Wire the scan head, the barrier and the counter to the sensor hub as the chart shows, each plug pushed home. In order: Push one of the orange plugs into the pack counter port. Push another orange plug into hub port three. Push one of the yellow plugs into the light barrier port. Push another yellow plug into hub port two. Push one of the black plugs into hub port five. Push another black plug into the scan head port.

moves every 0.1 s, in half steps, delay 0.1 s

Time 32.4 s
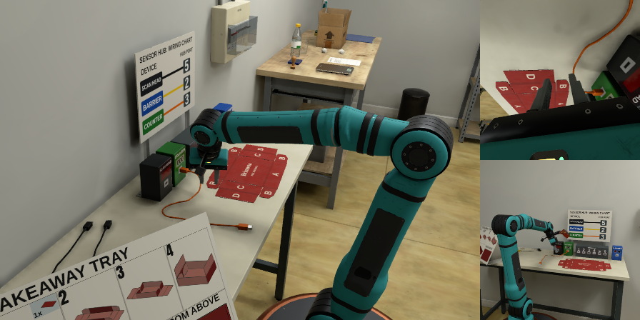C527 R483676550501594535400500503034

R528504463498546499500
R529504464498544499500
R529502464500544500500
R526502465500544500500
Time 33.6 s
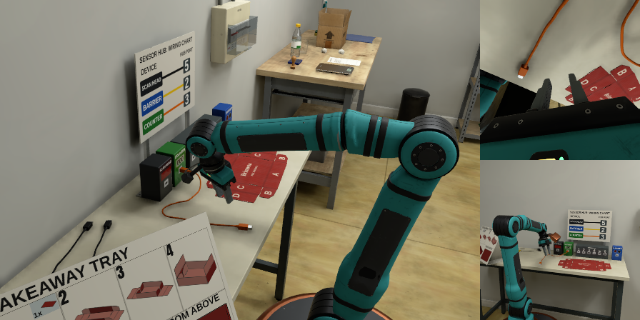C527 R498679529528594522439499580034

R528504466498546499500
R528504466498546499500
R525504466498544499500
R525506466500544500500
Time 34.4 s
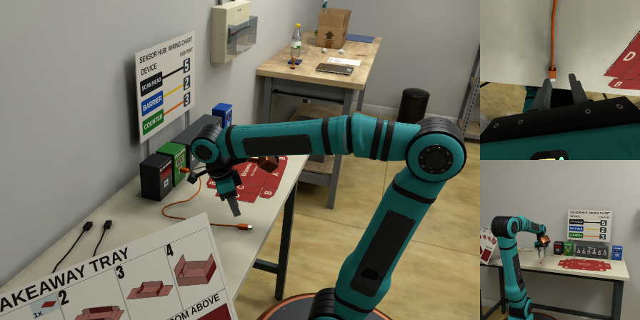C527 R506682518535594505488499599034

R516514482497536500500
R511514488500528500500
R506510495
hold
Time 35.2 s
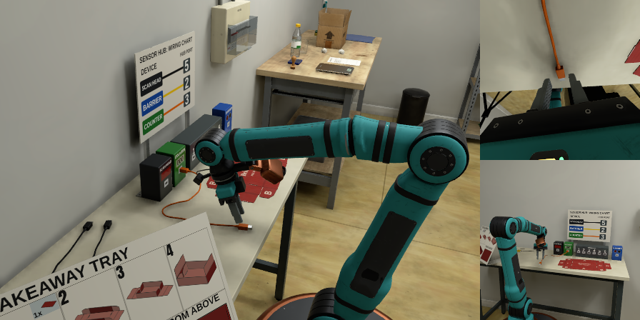C527 R508685515535593496511500599034

R504506501
R506514502500498500500
R510528503500496500500
R512534501
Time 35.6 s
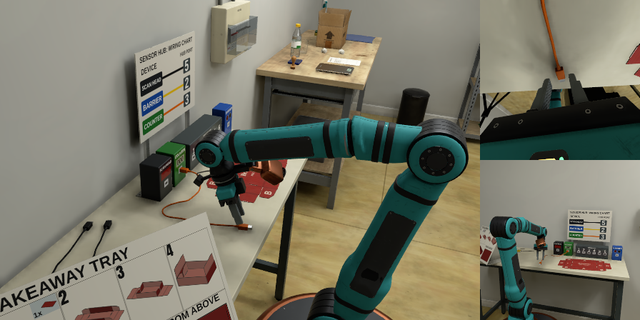C527 R509686515536593496510500599034

R512534501
R510528500500498503500
hold
hold
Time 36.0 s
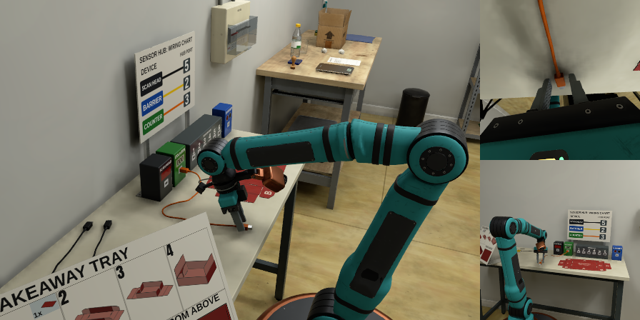C527 R510692515535594497509500600034

R502500501500500500500
R502498501500500500466
hold
hold
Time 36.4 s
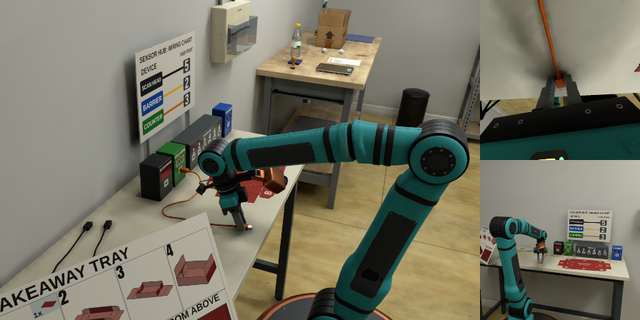C527 R510693515535594497509500600017

hold
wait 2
R502490501500496500500
R502476501500492500500
R500454503500482500500
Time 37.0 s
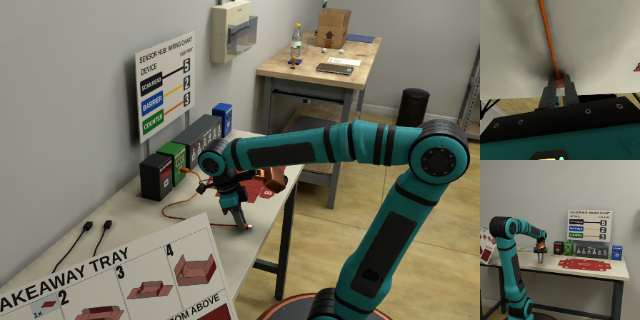C527 R510692515535594498507500600016

R498438509500474500500
R497436520500464500500
R495444534500458500500
R494458545500456500500
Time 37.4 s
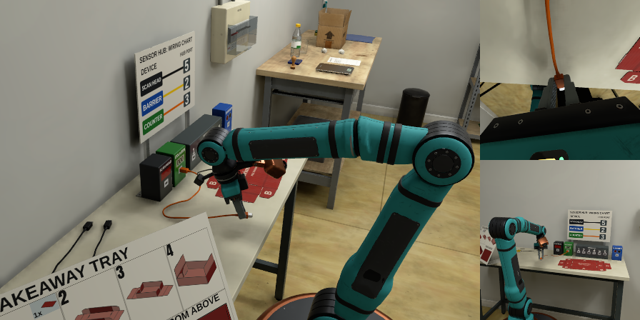C527 R510682517535594503490500600016

R493470552500454500500
R491478558500454500500
R490486563503454500500
R489490564503454500500
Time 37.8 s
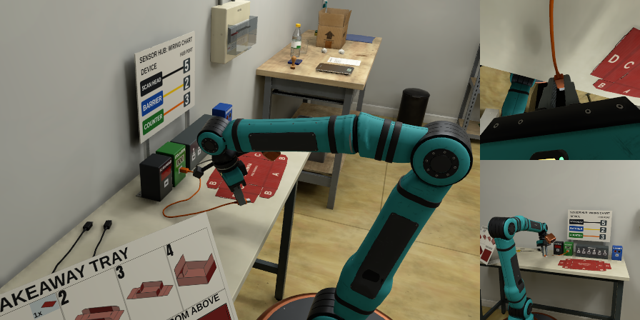C527 R508677526533594512463501593016

R490494567502454501500
R490496567502454501500
R490498567502454501500
R490498567502454501500
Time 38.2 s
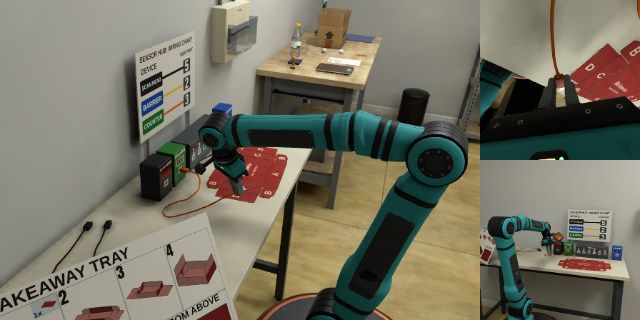C527 R506676538528594521438501579016

R488498569502454501500
R488498569502454501500
R488500569502454501500
R490498567502454501500
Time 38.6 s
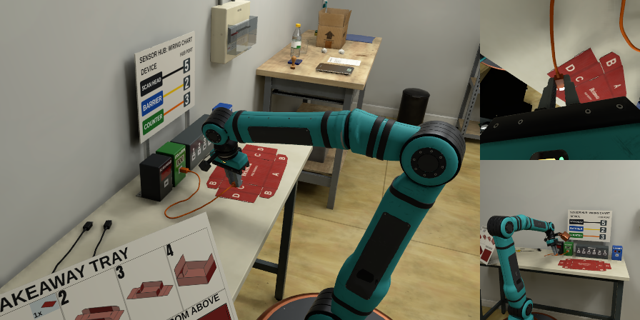C527 R504676549521594528419501558016

R490498567502454501500
R490498567502454501500
R488498569502454501500
R488498569500454503500
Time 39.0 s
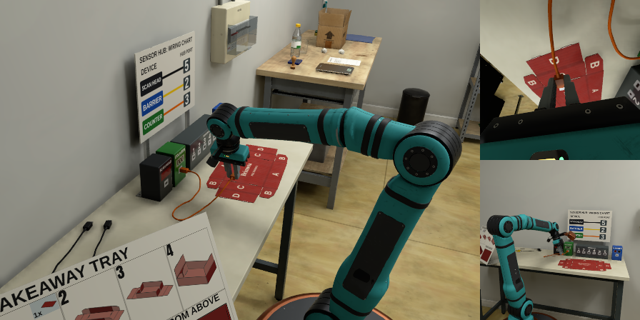C527 R501676563511594533404501529016

R488498569500454503500
R490498567500454503500
R491498568502454501500
R490498567502454501500
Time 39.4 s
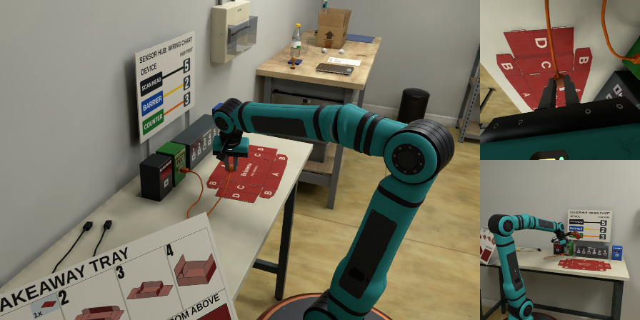C527 R500675573502594534400501505016

R490498567502454501500
R490496567502454501500
R490496567502454501500
R490498567499454502500
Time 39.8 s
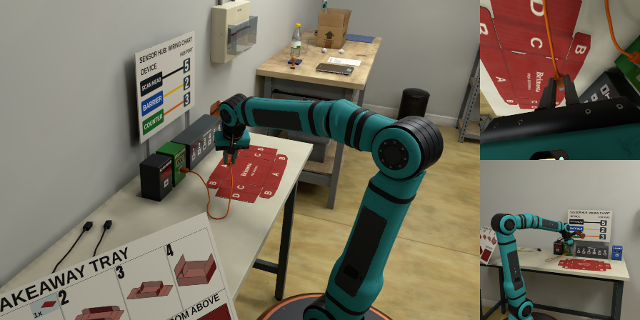C527 R497675585492594534403501476016

R490498567499454502500
R490498567499454502500
R490496567502454501500
R491498566502454501500
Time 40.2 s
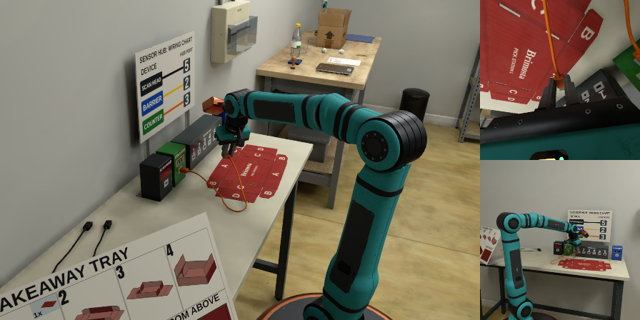C527 R495675597483594529414500449016

R489498564502456501500
R486500565500456500500
R483502562500454500500
R480508560500454500500
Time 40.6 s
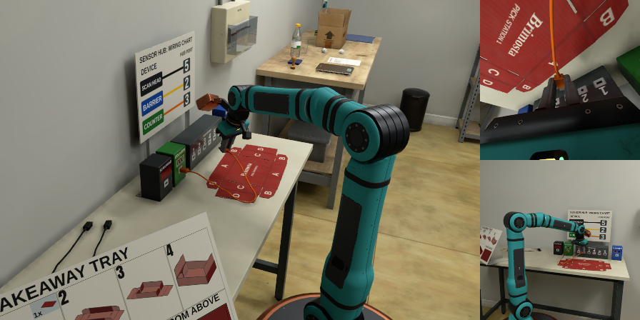C527 R493675609476594524431501428016

R477512558499454502500
R472518551499456502500
R468522543499460502500
R470522527502468501500
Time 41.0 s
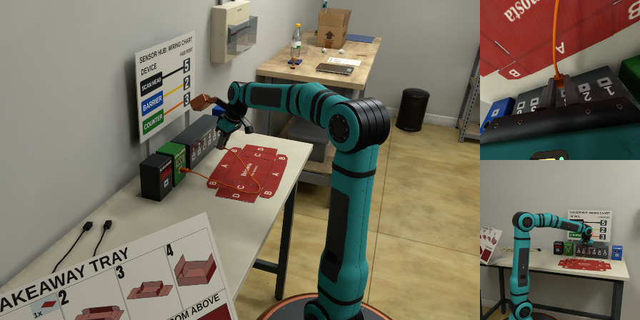C527 R488678619470594516454500411016

R476518515500478500500
hold
R496502502
hold
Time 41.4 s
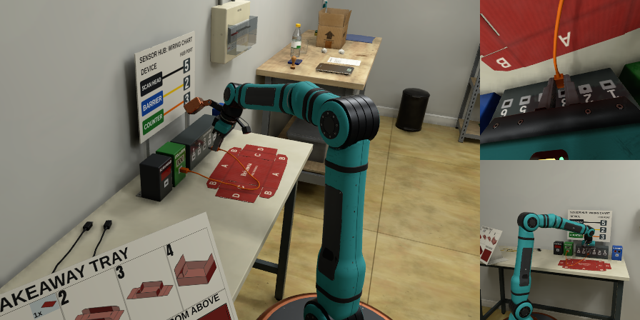C527 R484681622468594512466500406016

hold
R493500502
R487500508
R481500508
R482500507
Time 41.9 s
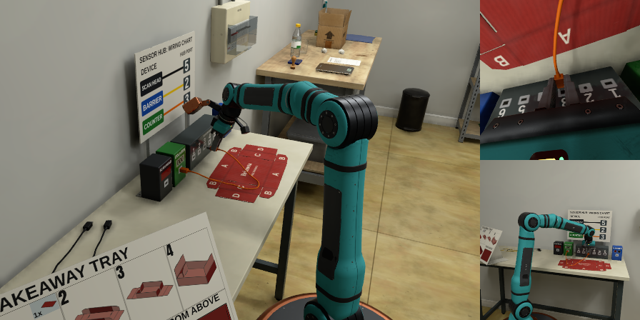C527 R482682623468594512466500406016

R485498504502500501500
R486496505
R486496505
R486498505
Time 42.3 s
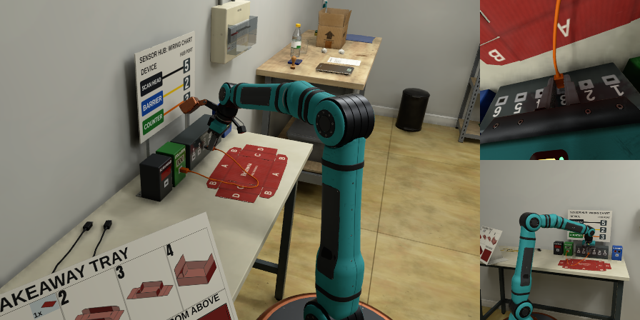C527 R480682624468594512466500406016

R485498506
R485498506
R482498507
R481498508
